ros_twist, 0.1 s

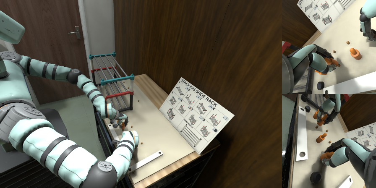R 447 -308 42, 0 0 -100, 82 58 0, 15, tips 12 24 104, 20 52 105, 6 51 105. L 471 -168 56, 0 0 -100, -100 -9 0, 14, tips 12 -25 104, 20 -52 105, 5 -51 105. Base. Camera 130 -703 783, 53 60 -60, 78 -62 7

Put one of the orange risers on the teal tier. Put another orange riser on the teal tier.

right_twist: {linear: {x: 0.011, y: 0.031, z: 0.096}, angular: {x: 0.00, y: 0.01, z: -0.09}}
right_gripper: {position: 0.000}
right_thumb: {thumb_x: 0.000, thumb_y: 0.000, thumb_z: 0.000}
right_index: {index_x: 0.000, index_y: 0.000, index_z: 0.000}
right_middle: {middle_x: 0.000, middle_y: 0.000, middle_z: 0.000}
left_twist: {linear: {x: 0.014, y: 0.018, z: 0.226}, angular: {x: 0.00, y: -0.01, z: 0.08}}
left_gripper: {position: 0.000}
left_thumb: {thumb_x: 0.000, thumb_y: 0.000, thumb_z: 0.000}
left_index: {index_x: 0.000, index_y: 0.000, index_z: 0.000}
left_middle: {middle_x: 0.000, middle_y: 0.000, middle_z: 0.000}
cmd_vel: {linear: {x: 0.000, y: 0.000}, angular: {z: 0.00}}
